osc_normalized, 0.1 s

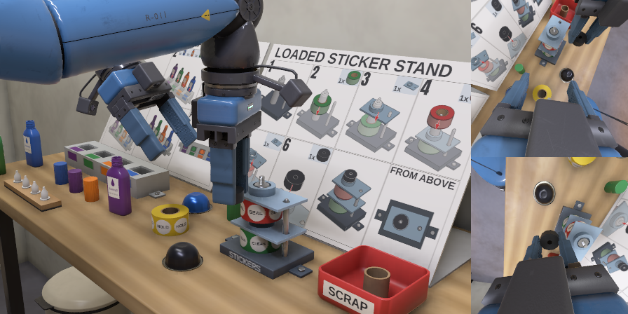R 546 -68 118, 0 0 -100, 65 76 0, 34. L 505 78 144, 43 -51 -75, -77 -64 0, 74. Camera 332 -673 357, 33 90 -29, 94 -34 0

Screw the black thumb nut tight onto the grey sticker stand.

[0.066, 0.043, 0.044, 0.000, 0.000, 0.260, 0.44, -0.017, 0.000, 0.018, 0.001, 0.000, 0.021, -0.58]
